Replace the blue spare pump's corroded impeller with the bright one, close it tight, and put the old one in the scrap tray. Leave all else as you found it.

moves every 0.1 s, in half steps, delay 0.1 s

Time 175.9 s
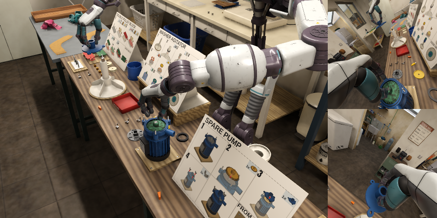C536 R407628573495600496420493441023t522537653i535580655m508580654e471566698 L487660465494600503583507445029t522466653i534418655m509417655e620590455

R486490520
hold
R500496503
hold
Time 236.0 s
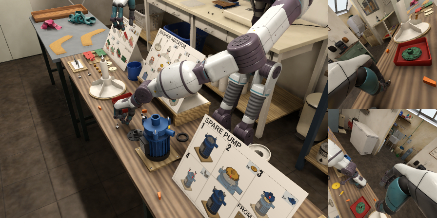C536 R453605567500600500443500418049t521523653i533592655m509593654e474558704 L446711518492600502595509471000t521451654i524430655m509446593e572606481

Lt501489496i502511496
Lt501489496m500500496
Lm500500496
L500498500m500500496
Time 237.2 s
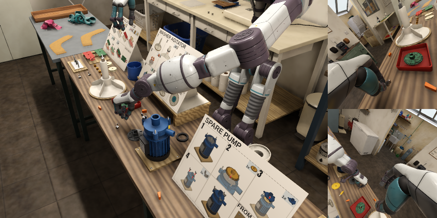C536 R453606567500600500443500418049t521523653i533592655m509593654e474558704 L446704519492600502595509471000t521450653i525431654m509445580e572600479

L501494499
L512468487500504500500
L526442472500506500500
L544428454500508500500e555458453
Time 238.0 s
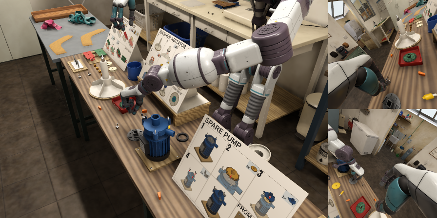C536 R453606567500600500443500418049t521523653i533592655m509593654e474559704 L462683504491600502592509461000t521450653i525431654m509444579e592590465

L567432432501516499500e585488462
L570434434501516499500e583490468
L570432432501516499500e580490471
L570432432503516497500e576488475
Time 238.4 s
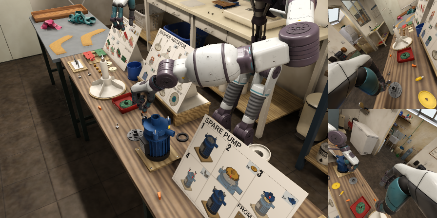C536 R452605567500600499443500418049t521523653i533592655m509593654e474558704 L474671492491600503587509452000t521450653i525431654m509444579e605588459

L570436434503516497500e570488478
L568432434501516499500e567484481
L568440434501514499500e563486486
L562468437501512499500e553496490
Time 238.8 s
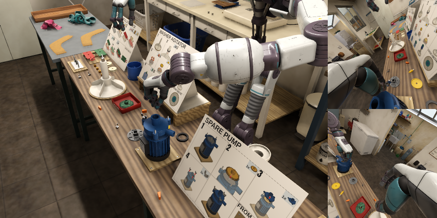C536 R452606567500600500443500418049t521523653i533592655m509593654e474558704 L490656476492600505581509442000t521450653i525431654m509444579e624584453

L552498448501510499500e541506495
L533532468
L511540486500504497500
L500534497
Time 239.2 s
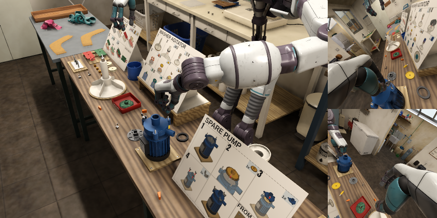C536 R453606567500600500443500418049t521523653i533592655m509593654e474558704 L498658469492600506578509438000t521450653i525431654m509444579e630586453

L499522501
L501510501
hold
hold
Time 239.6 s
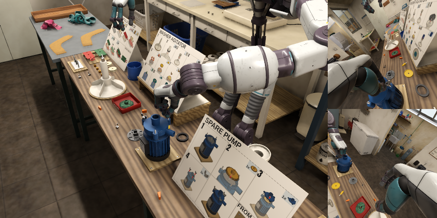C536 R452605567500600500443500418049t521523653i533592655m509593654e474558704 L498662469493600505578509438000t521450653i525431654m509444579e629589453

Lt502490497
hold
L497502500
L496504502
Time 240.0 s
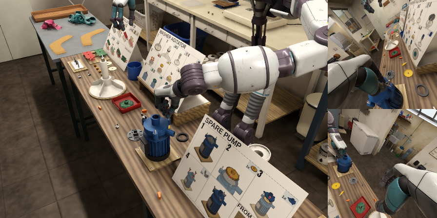C536 R452606567500600500443500418049t521523653i533592655m509593654e474558704 L498662469493600505578508438000t521450653i525431654m509444579e629589453

hold
L499504501
L500504500
L500506500
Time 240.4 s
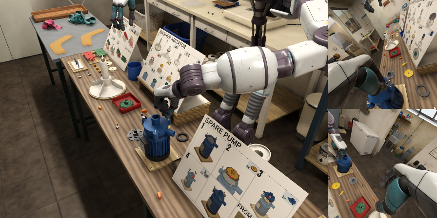C536 R453605567500600500443500418049t521523653i533592655m509593654e474558704 L497663469493600505578508438000t521450653i525431654m509444579e629589453

L500504500
L500504500
L500504500
hold
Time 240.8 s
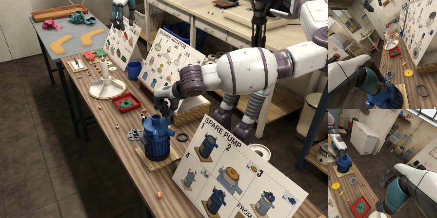C536 R452606567500600500443500418049t521523653i533592655m509593654e474558704 L497664469493600505578508438000t522450653i525431654m509444579e628590453

hold
hold
L500504500
L500510500
hold
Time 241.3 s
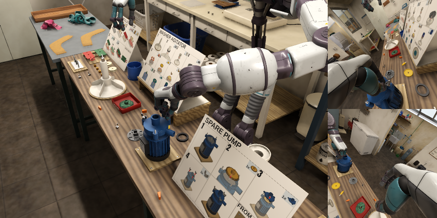C536 R453605567500600500443500418049t521523653i533592655m509593654e474558704 L497665469493600505578508438000t522450653i525431654m509444579e628590453

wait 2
L500500497
Lt502492498i501508498
Lt500497499i500503499
Lt500501500i500500499
L499500499i500500499
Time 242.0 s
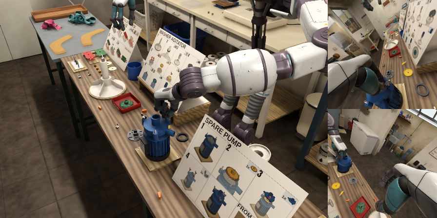C536 R453605567500600500443500418049t521523653i533592655m509593654e474558704 L497666469493600505578508438000t522450653i524430655m509444579e628591453

Lt500501500i500499500
Lt500501500
Lt500503500i500497500
Lt500509500i499493500m500501503
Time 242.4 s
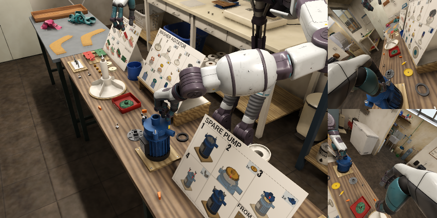C536 R452606567500600500443500418049t521523653i533592655m509593654e474558704 L497666469493600505578508438000t522452653i524429655m509444579e628591453

Lt500509500i499491500m500503505
Lt500507500i499494500m500501509
Li500499500m500500506
Lm500500504
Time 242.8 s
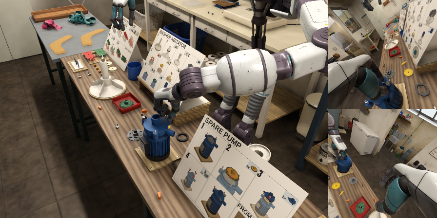C536 R453606567500600500443500418049t521523653i533592655m509593654e474558704 L497666469493600505578508438007t522461653i524420654m509446586e628591453

Lt500501500m500500503
hold
Lm500500503
Lm500500503
L500496500m500499503
L500480500e503486497
L500462500e504476496
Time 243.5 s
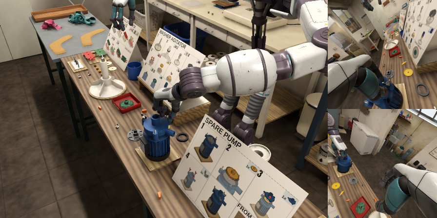C536 R453606567500600500443500418049t521523653i533592655m509593654e474558704 L497665469493600505578508438008t522462653i524422655m509446592e628590453

L496442504500496500500e506468497
L486432512500492500500e499466499
L456452530500488500500e472472504
L428490547500484500500e442486509
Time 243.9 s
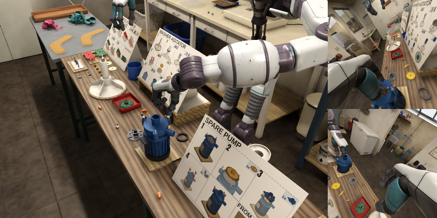C536 R453605567500600500443500418049t521523653i533592655m509593654e474558704 L496654470493600505579509440008t522462653i524422654m509445593e629584453

L411520556500480500500e427496513
L408530556500478500500e424494516
L412536558500476500500e421494522
L415536557499476501500e419492525
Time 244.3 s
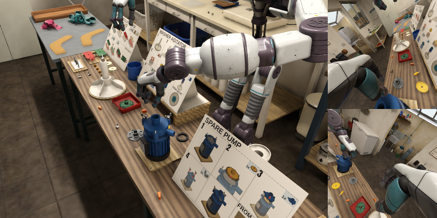C536 R452606567500600500443500418049t521523653i533592655m509593654e474558704 L479656480493600504587508451008t522462653i524422654m509445593e615582455

L415532555499474504500e417484529
L417538556500474503500
L414540556499474501500
L410540558499474501500
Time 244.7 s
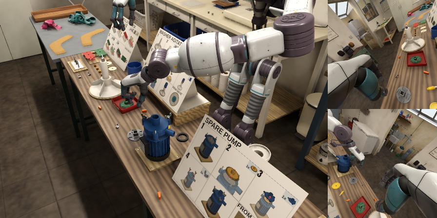C536 R453605567500600500443500418049t521523653i533592655m509593654e474558704 L462663492493600504594508468008t522462653i524422654m509445593e597580461

L411544556497474503500e404488555
L417548553497474503500
L429562546497474503500
L446582537499476501500
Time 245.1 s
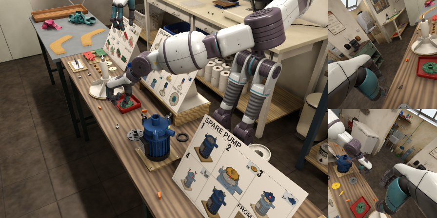C536 R452605567500600500443500418049t521523653i533592655m509593654e474558704 L444672503492600502599508485008t522462653i524422654m509445593e578579472

L464596524499478501500e452556542
L481596512497482503500e470560532
L494586503497486503500e485558522
L499568501499490501500e493552519
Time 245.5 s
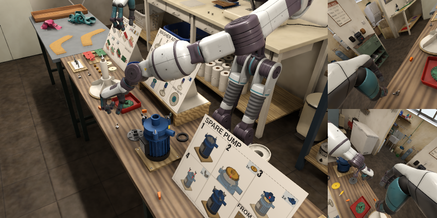C536 R452606567500600500443500418049t521523653i533592655m509593654e474558704 L436690509492600501600508501008t522462653i524422654m509445593e567590482

L501550499499492501500e496538513
L500536500
L500522500
hold
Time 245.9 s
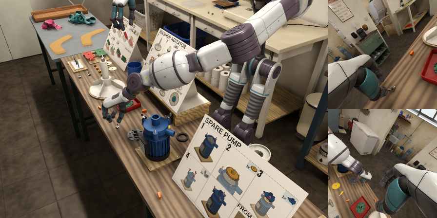C536 R453606567500600500443500418049t521523653i533592655m509593654e474558704 L436701509492600500599508506008t522462653i524422654m509445593e565598485

hold
hold
L501522499
L501542499
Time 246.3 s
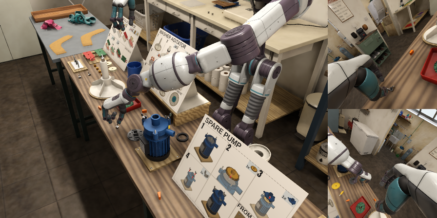C536 R452606567500600500443500418049t521523653i533592655m509593654e474558704 L435702509491600499599509506008t522462653i524422654m509445593e565599485

L503548500
L500532500
L500514497
L501506499
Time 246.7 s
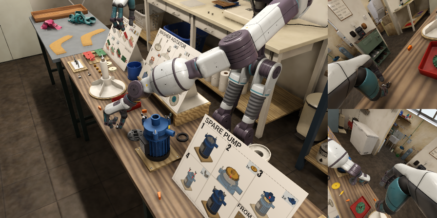C536 R452606567500600500443500418049t521523653i533592655m509593654e474558704 L436711509491600499599509506008t522462653i524422654m509445593e565605487

hold
hold
Lt500498500
Lt500495500i500503500
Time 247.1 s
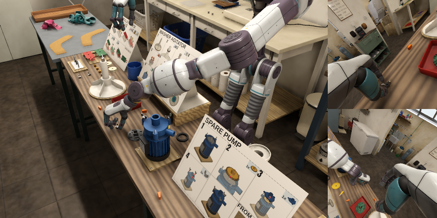C536 R453606567500600500443500418049t521523653i533592655m509593654e474558704 L436711509491600499599509506008t522462653i524422654m509445593e565605487

hold
Lt500495500i500503500
Lt500496500i500503500
Lt499496500i500503500
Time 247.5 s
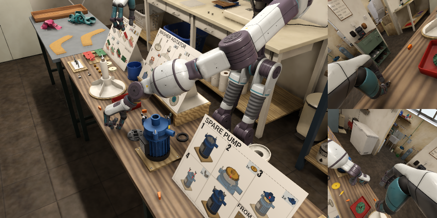C536 R453606567500600500443500418049t521523653i533592655m509593654e474558704 L436711509491600499599509506001t522456653i524425655m509445593e565605487

Lt499496500i500504500
Lt500496500i501504500
Lt500495500i500504500
Li500504500
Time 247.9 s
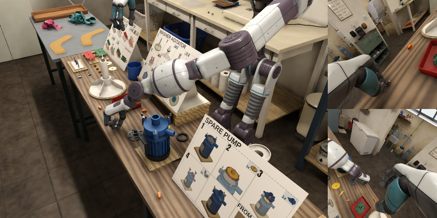C536 R452606567500600500443500418049t521523653i533592655m509593654e474558704 L436711509491600499599509506000t521452653i524429655m509445593e565605487

Lt500499499i500501499
Lt501495498i501505498m500500498
L500498500t501490496i501509496m500501496
L500482500t502489496i502510496
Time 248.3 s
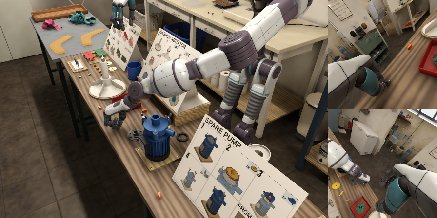C536 R453606567500600500443500418049t521523653i533592655m509593654e474558704 L436711509491600499599509506000t521451653i524430654m509445592e565605487

L500466500t501490497i502510497m500500496e501474490
L500462500m500500496e501470490
L499470501m500500496
L500484503m500500496
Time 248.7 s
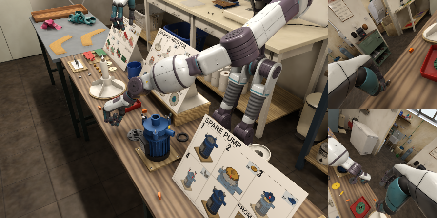C536 R453605567500600500443500418049t521523653i533592655m509593654e474558704 L436705508491600499599509506000t521450653i525431654m509446587e565601485

hold
Lm500500496
hold
L500494500m500500497
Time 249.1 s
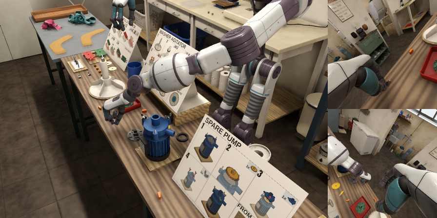C536 R452606567500600500443500418049t521523653i533592655m509593654e474558704 L436704509491600499599509506000t521450653i525431654m509446582e566600485

L501462499m500499498
L501426499e509450481
L500396497e511430477
L504388498501498499500e514426477
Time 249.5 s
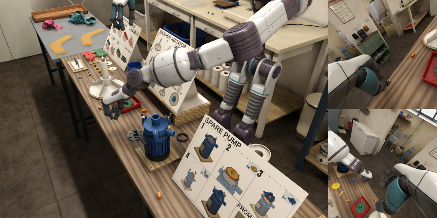C536 R452605567500600500443500418049t521523653i533592655m509593654e474558704 L436693508491600499599509506000t521450653i525431654m509445580e567595483

L510390493501498499500e520430473
L516392477e530430468
L536410454e548438460
L553430432501498499500e565450454
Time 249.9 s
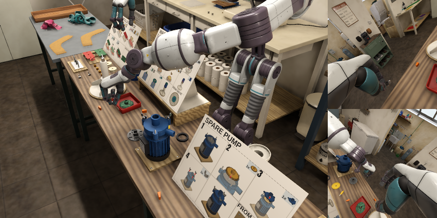C536 R452606567500600500443500418049t521523653i533592655m509593654e474559704 L438671505491600499599509507000t521450653i525431654m509445580e571580477

L567450418e578462450
L574466413e582472451
L575474412e584478452
L574472413501498499500e584478458
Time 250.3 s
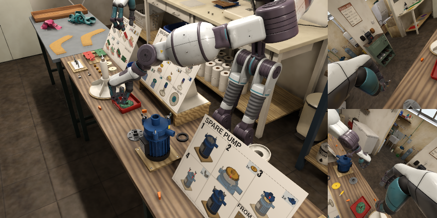C536 R453605567500600500443500418049t521523653i533592655m509593654e474558704 L454660486491600499599509508000t521450653i525431654m509445580e591570464

L574474413e584482464
L573472415e583482468
L574472413e581484472
L575476414499498499500e581490475
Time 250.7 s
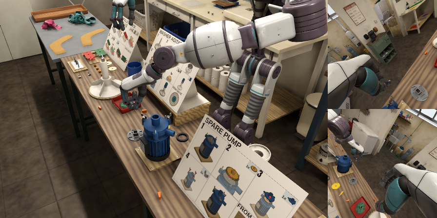C536 R453606567500600500443500418049t521523653i533592655m509593654e474558704 L470654469491600499599509509000t521450653i525431654m509445580e608567457

L573474412500498500500e581492478
L571482416e576498481
L563508428e560510486
L548530444
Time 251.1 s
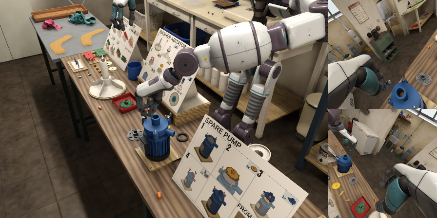C536 R453606567500600500443500418049t521523653i533592655m509593654e474558704 L483651453491600499599509510000t521450653i525431654m509445580e621566454

L527546468
L511548486499498499500t502490497m500499499
L500536497
L497520500
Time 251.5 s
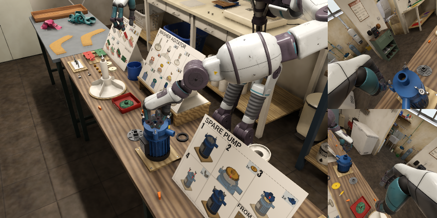C536 R453606567500600500443500418049t521523653i533592655m509593654e474558704 L488660447491600499599509511000t521450653i525431654m509444579e627571453

L499510501
hold
hold
hold
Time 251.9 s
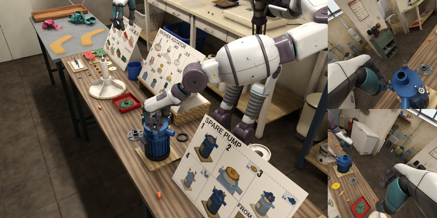C536 R453605567500600500443500418049t521523653i533592655m509593654e474558704 L488662447491600499599509511000t521450653i525431654m509444579e626572453

L500504500
L497506500
hold
L499502499
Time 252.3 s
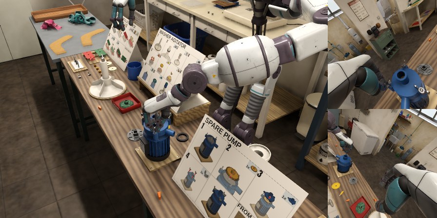C536 R452606567500600500443500418049t521523653i533592655m509593654e474558704 L488662447491600499599509511000t521450653i525431654m509444579e626572453

L500504500
L500506500
L500506500
L500504500
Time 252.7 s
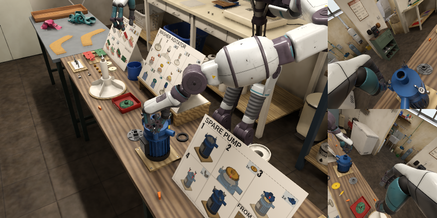C536 R453606567500600500443500418049t521523653i533592655m509593654e474558704 L488663447491600499599509511000t521450653i525431654m509444579e625573453

hold
hold
hold
L500506500
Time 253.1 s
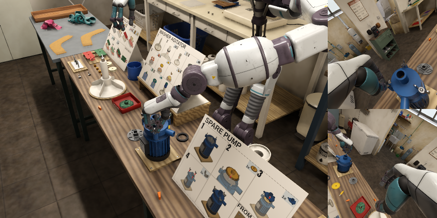C536 R452606567500600500443500418049t521523653i533592655m509593654e474558704 L488664447491600498599509511000t521450653i525431654m509444579e625573453

L500510500
L500510500
hold
hold
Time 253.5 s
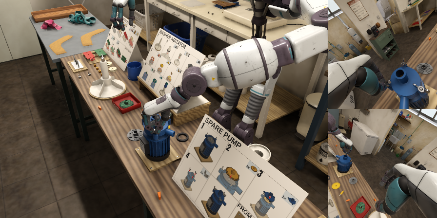C536 R452606567500600500443500418049t521523653i533592655m509593654e474558704 L487665447491600498599509511000t521450653i525431654m509444579e625574453

hold
Lt501495498i500505498
Lt500501500i500501500
L499500499i500499500
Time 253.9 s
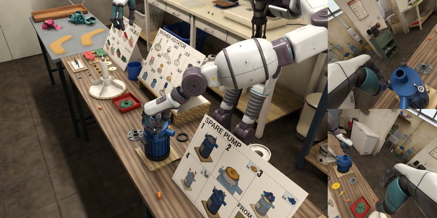C536 R453605567500600500443500418049t521523653i533592655m509593654e474558704 L488665447491600498599509511000t521451653i525431654m509444579e625574453

hold
Lt501500500i500499500
Lt500501500i500499500
Lt500505500i499495500m500500501
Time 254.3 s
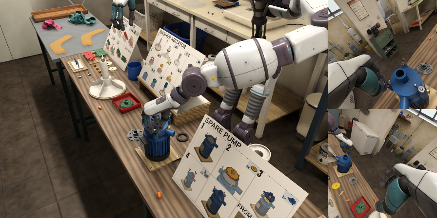C536 R452606567500600500443500418049t521523653i533592655m509593654e474558704 L487665447491600499599509511000t521452653i525429655m509444579e625574453

Lt500512500i499490500m500499504
Lt500509500i499492500m500502508
Li499497500m500502510
hold
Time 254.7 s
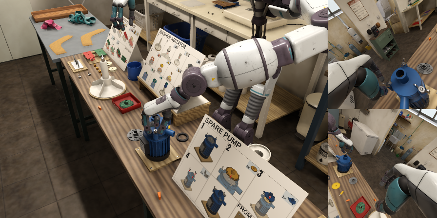C536 R453606567500600500443500418049t521523653i533592655m509593654e474558704 L487665447491600498599509511009t521462653i524421655m509445585e625574453

Lm500499504
Lm500500503
hold
Lm500500502
hold
L500490500e500490500
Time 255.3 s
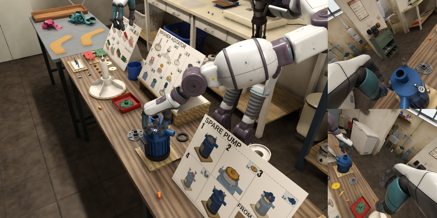C536 R453606567500600500443500418049t521523653i533592655m509593654e474558704 L487665447491600498599509511008t521462653i523421655m509446592e625574453

L501474501e503482500
L496460504500504500500e503482500
L487456507501512499500e496488502
L482466510501522496500
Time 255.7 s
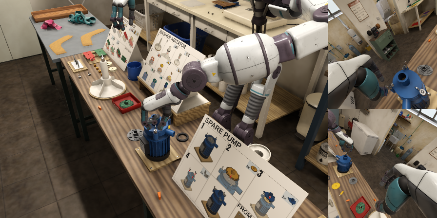C536 R453605567500600500443500418049t521523653i533592655m509593654e474558704 L487659447491600499599509509008t521462653i523421655m509445593e625571453

L476474511500530494500
L475486512500532494500
L476490513501534496500
L479490513501534496500
